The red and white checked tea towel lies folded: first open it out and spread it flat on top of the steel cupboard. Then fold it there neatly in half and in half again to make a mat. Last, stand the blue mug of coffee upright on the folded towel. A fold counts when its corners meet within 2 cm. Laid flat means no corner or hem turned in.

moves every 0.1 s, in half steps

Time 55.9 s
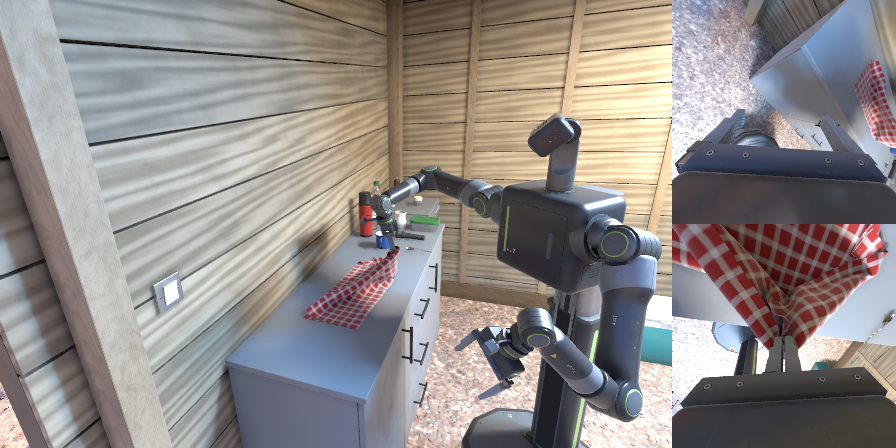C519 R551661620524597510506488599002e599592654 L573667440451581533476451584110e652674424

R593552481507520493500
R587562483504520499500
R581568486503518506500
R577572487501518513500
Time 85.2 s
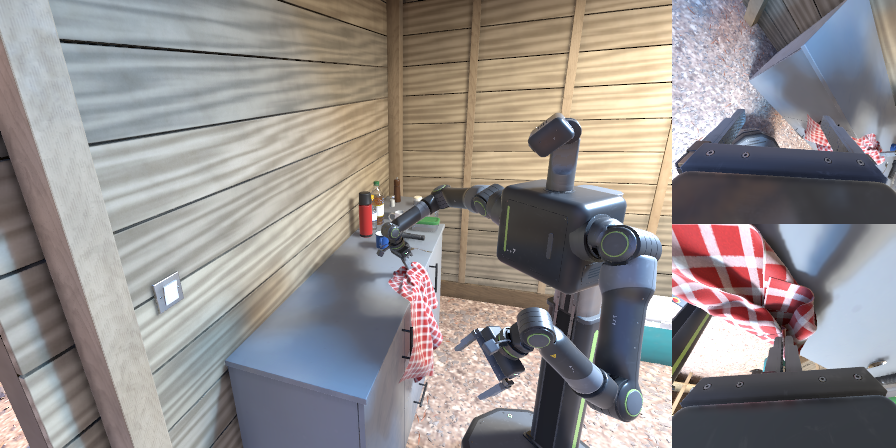C519 R572695641539591516459501591003e614617657 L573667440451581533476451584110e652674424

hold
hold
hold
hold
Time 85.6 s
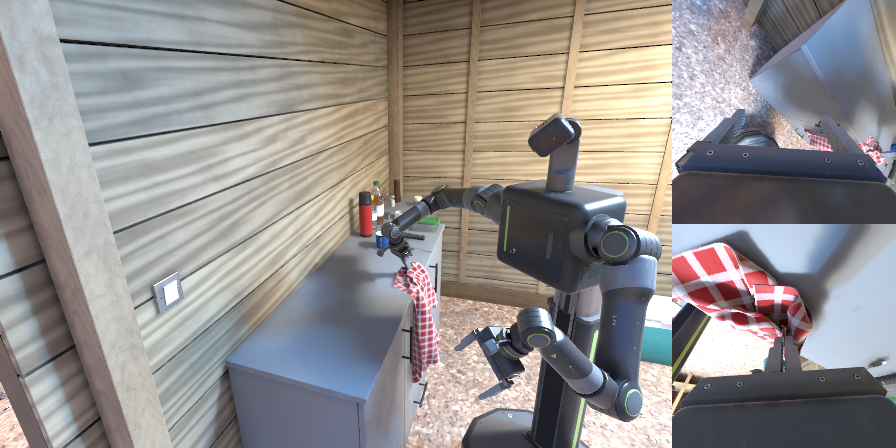C519 R572695641539591516459501591003e614617657 L573667440451581533476451584110e652674424

hold
hold
hold
hold
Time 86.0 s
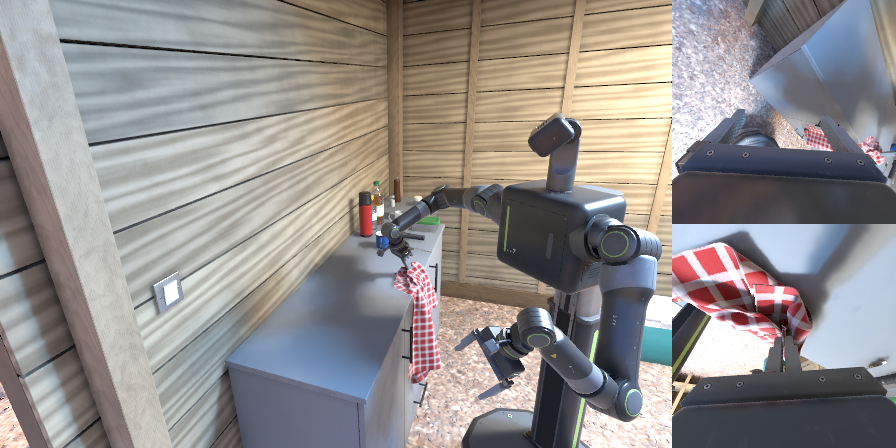C519 R572695641539591516459501591003e614617657 L573667440451581533476451584110e652674424

hold
hold
hold
hold
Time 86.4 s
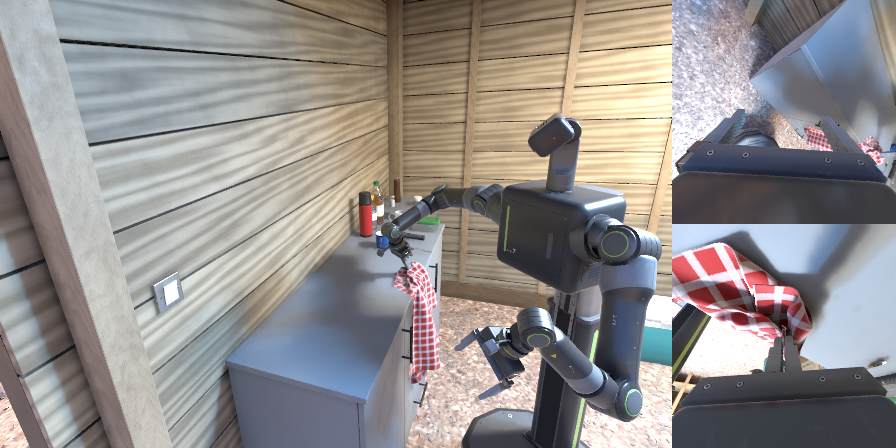C519 R572695641539591516459501591003e614617657 L573667440451581533476451584110e652674424

hold
hold
hold
hold
